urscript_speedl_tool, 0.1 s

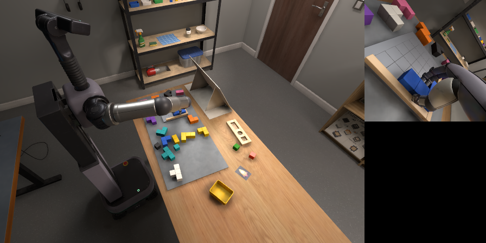R -34 952 905, 2 100 1, -36 0 93, 25, tips 13 21 104, 20 58 105, 6 58 105, -9 36 47. Base. Camera 1820, -1 76 65, 100 1 0

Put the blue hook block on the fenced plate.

speedl(in_tool([0.000, 0.000, 0.000, 0.00, 0.00, 0.00]), a=5)
rq_move(168)
set_thumb([0.001, -0.013, 0.000])
set_index([0.002, 0.014, 0.002])
set_middle([-0.001, 0.014, 0.002])
set_ring([0.000, 0.000, 0.000])
set_base([0.000, 0.000, 0.00])
